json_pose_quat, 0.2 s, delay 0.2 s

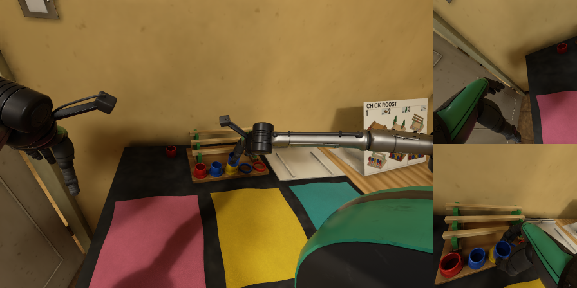R 484 -452 900, 34 11 -94, 50 -86 8, 34, tips 15 22 124, 23 72 125, 6 70 125, -10 43 56, -22 42 51. L 538 -14 1006, 0 0 -100, -100 0 0, 96, tips 15 12 123, 21 -106 124, 4 -106 125, -13 -107 122, -28 -104 102. Base. Head -38 28. Camera 134 -56 1302, 62 -54 -56, -61 -79 8
{"right": {"position": [0.484, -0.452, 0.900], "rotation": [0.006, -0.948, -0.264, -0.179], "gripper": 0.034, "thumb": [0.015, 0.022, 0.124], "index": [0.023, 0.072, 0.125], "middle": [0.006, 0.070, 0.125], "ring": [-0.010, 0.043, 0.056], "little": [-0.022, 0.042, 0.051]}, "left": {"position": [0.538, -0.014, 1.006], "rotation": [0.000, 0.707, -0.707, 0.000], "gripper": 0.096, "thumb": [0.015, 0.012, 0.123], "index": [0.021, -0.106, 0.124], "middle": [0.004, -0.106, 0.125], "ring": [-0.013, -0.107, 0.122], "little": [-0.028, -0.104, 0.102]}, "base": [0.000, 0.000, 0.000], "head": [-0.662, 0.490]}

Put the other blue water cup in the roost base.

{"right": {"position": [0.474, -0.514, 0.872], "rotation": [0.005, -0.950, -0.255, -0.179], "gripper": 0.019, "thumb": [0.016, 0.033, 0.122], "index": [0.023, 0.067, 0.124], "middle": [0.006, 0.065, 0.123], "little": [-0.021, 0.041, 0.052]}}
